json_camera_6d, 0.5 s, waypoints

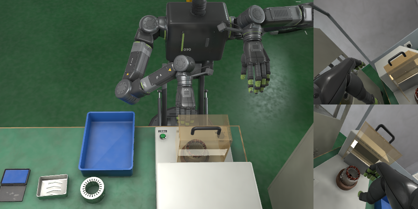R 130 56 1250, 1 79 61, 4 61 -79, 48, tips 15 16 124, 21 78 125, 4 80 125, -12 79 122, -28 81 109. L 309 -74 1031, 0 90 44, -2 -44 90, 96, tips 15 12 123, 21 -105 124, 4 -107 126, -13 -106 121, -28 -103 103. Camera 1178, 1 -63 -78
{"right": {"position": [0.130, 0.056, 1.250], "rotation": [0.999, -0.026, 0.025, 0.036, 0.610, -0.791], "gripper": 0.048, "thumb": [0.015, 0.016, 0.124], "index": [0.021, 0.078, 0.125], "middle": [0.004, 0.080, 0.125], "ring": [-0.012, 0.079, 0.122], "little": [-0.028, 0.081, 0.109]}, "left": {"position": [0.309, -0.074, 1.031], "rotation": [-1.000, 0.006, -0.019, -0.019, -0.439, 0.898], "gripper": 0.096, "thumb": [0.015, 0.012, 0.123], "index": [0.021, -0.105, 0.124], "middle": [0.004, -0.107, 0.126], "ring": [-0.013, -0.106, 0.121], "little": [-0.028, -0.103, 0.103]}}

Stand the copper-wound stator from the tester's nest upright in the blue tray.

{"right": {"position": [0.153, 0.062, 1.249], "rotation": [1.000, -0.008, 0.019, 0.020, 0.625, -0.781], "gripper": 0.046, "thumb": [0.015, 0.016, 0.124], "index": [0.021, 0.077, 0.125], "middle": [0.004, 0.077, 0.125], "ring": [-0.012, 0.078, 0.122], "little": [-0.028, 0.079, 0.109]}, "left": {"position": [0.309, -0.075, 1.032], "rotation": [-1.000, 0.005, -0.019, -0.020, -0.439, 0.898], "gripper": 0.096, "thumb": [0.015, 0.013, 0.123], "index": [0.021, -0.106, 0.125], "middle": [0.004, -0.106, 0.125], "ring": [-0.013, -0.107, 0.121], "little": [-0.028, -0.105, 0.102]}}
